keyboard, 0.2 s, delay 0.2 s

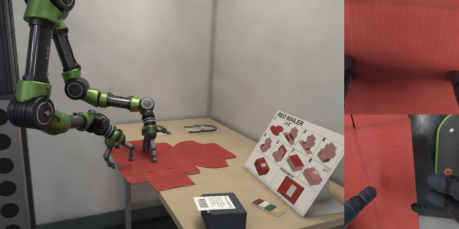R -214 522 1221, 23 97 9, -91 24 -35, 64, tips 0 -41 141, 12 40 142, -12 40 142. L -97 535 1361, 0 100 0, 35 0 -94, 126, tips 0 75 145, 12 -73 147, -12 -74 147. Base. Camera 553, 0 24 97, 100 -2 0

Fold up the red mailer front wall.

R> d4 f3 s13 i2 q1 l5 z2 L> x1 thumb 0 0 1
